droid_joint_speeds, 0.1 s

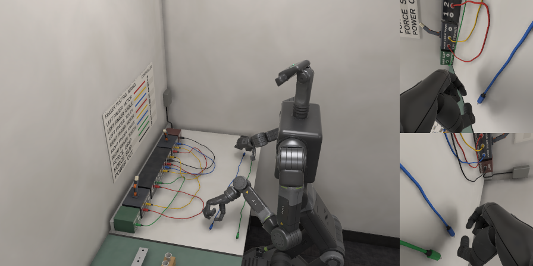R joints -30 48 -13 131 -22 -83 38, 252 -417 41, -7 -64 -77, 99 -12 2, 7, tips 18 31 106, 18 63 107, 6 43 74, -10 40 66, -22 39 59. L joints -6 17 -40 123 -42 -91 16, 325 202 42, 9 64 -76, -99 12 -2, 7, tips 17 -31 106, 18 -63 108, 6 -43 74, -10 -40 66, -21 -39 59. Torso joints 364. Base. Camera 80 1436 1296, 20 -83 -53, -97 -22 -1

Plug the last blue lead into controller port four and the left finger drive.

[0.00, 0.00, 0.00, 0.00, 0.00, 0.00, 0.00, 0.93, 0.000, 0.000, 0.000, 0.000, 0.000, 0.000, 0.000, 0.000, 0.000, 0.000, 0.000, 0.000, 0.000, 0.000, 0.000, 0.00, 0.00, 0.00, 0.00, 0.00, 0.00, 0.00, 0.93, 0.000, 0.000, 0.000, 0.000, 0.000, 0.000, 0.000, 0.000, 0.000, 0.000, 0.000, 0.000, 0.000, 0.000, 0.000, 0.000, 0.000, 0.000, 0.00]
